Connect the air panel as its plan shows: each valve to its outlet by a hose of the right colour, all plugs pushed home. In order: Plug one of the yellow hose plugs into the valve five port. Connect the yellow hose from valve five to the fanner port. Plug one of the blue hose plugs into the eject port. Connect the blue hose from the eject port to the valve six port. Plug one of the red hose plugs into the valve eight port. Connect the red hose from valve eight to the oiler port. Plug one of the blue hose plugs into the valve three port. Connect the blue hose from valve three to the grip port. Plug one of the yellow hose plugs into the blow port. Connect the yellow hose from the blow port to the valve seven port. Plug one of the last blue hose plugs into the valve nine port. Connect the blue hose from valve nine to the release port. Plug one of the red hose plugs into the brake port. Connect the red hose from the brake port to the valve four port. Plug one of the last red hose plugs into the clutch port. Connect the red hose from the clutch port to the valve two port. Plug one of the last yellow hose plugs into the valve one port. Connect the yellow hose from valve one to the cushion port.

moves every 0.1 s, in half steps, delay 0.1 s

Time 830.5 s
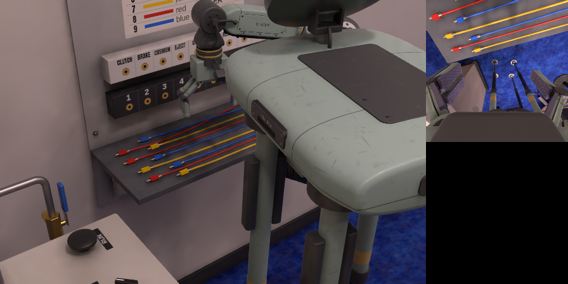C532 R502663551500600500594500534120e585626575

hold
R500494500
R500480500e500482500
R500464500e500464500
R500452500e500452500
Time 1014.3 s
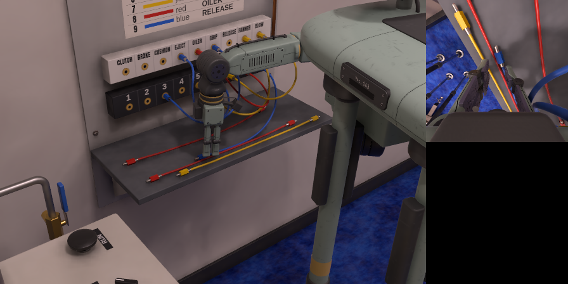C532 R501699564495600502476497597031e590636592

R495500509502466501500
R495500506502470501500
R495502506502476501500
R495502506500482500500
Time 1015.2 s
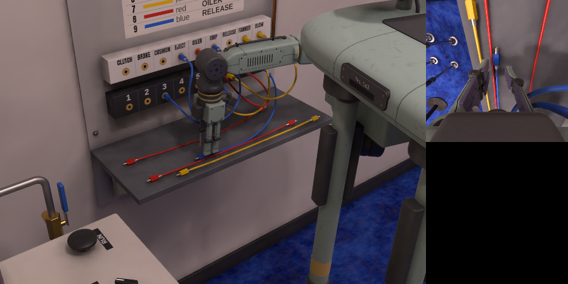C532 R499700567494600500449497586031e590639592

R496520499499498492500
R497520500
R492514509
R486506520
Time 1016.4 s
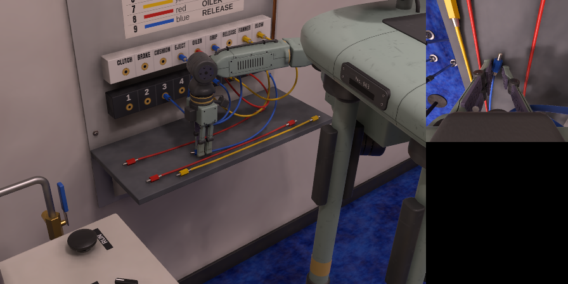C532 R495705571497600499447500585019e585641593

hold
R499508502500500500480
hold
hold
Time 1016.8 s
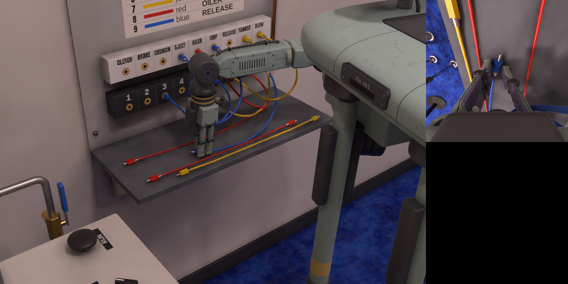C532 R496705571496600498447500585019e586642593

hold
hold
hold
hold
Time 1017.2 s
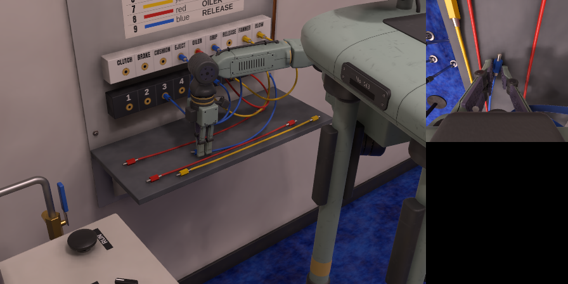C532 R496705571497600498447500585015e585642593

R500506503
hold
hold
R500496503500504500500
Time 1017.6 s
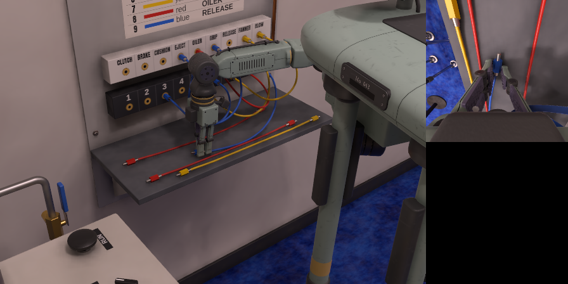C532 R496705571496600498447500585015e586642593

R500488503500510500500
R502482501499520502500
R503482500500530500500
R504486498500536500500e503480497
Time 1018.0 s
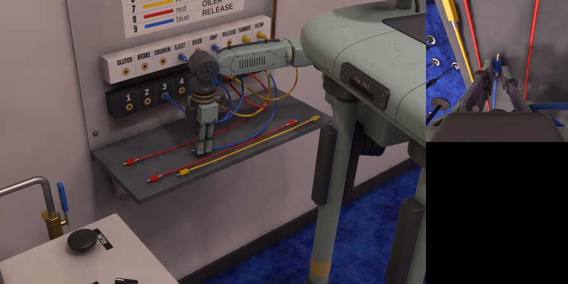C532 R496703572496600498454500589015e586641593

R505488494500538500500
R508490494500538500500
R509492492500540500500
R511496493498540499500
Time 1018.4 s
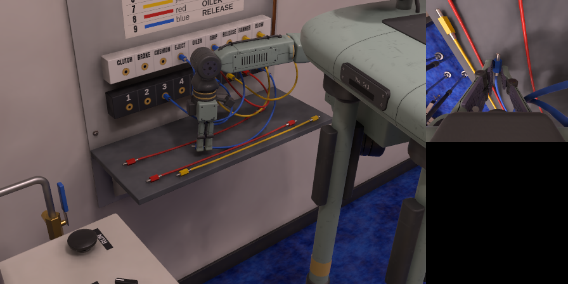C532 R497700571496600500479499598015e587637592

R510498490497538500500
R509498492499538502500e510486498
R509498492500538500500
R510498490500538500500
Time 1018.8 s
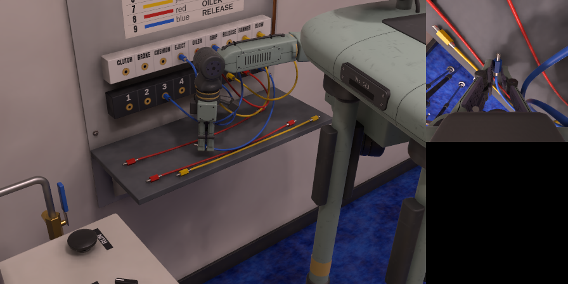C532 R499700569495600500507500600015e589636592

R510500490500538500500
R512500492500538500500
R513498490498538499500
R514498489498538499500e508484496
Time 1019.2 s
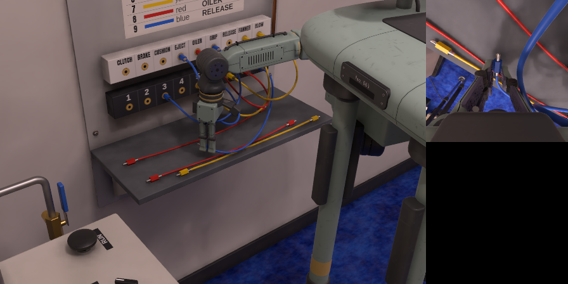C532 R501699567496600502535499594015e590634591

R517498485500538500500
R524496481500534500500
R533490478500530500500
R555476480500520500500
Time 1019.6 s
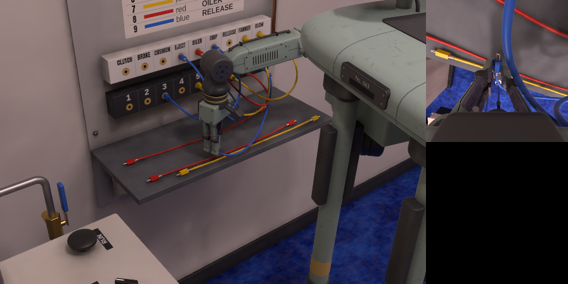C532 R505699564497600503558499581015e593631590

R576464482500512500500e578476481
R593456493498508499500e601478471
R599456509498508499500e613486463
R597458527498508499500e615498457
